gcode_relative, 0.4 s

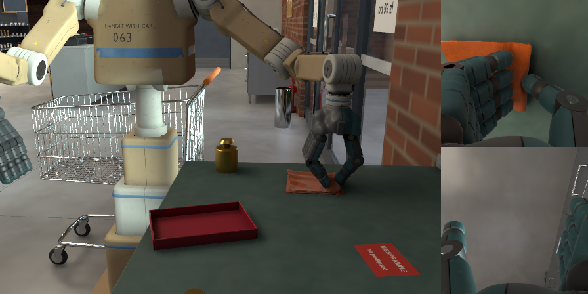R 662 -241 77, 0 0 -100, 0 100 0, 156, tips 0 -96 181, 43 93 184, 14 93 184, -14 93 184, -43 93 184. L 522 602 29, 0 -5 -100, 1 100 -5, 14, tips 0 26 181, 43 -13 179, 14 -13 179, -14 -13 179, -43 -13 179. Camera 1566 424 401, -96 -9 -28, -9 100 -1

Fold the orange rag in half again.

T2 G91 G1 X0.0 Y0.0 Z0.0 A0.0 B0.0 C0.0 S0.0
T2 M100 (thumb) 0.0 -3.4 1.2
T2 M100 (index) 0.0 10.4 -3.0
T2 M100 (middle) 0.0 10.4 -3.0
T2 M100 (ring) 0.0 10.4 -3.0
T2 M100 (little) 0.0 10.4 -3.0
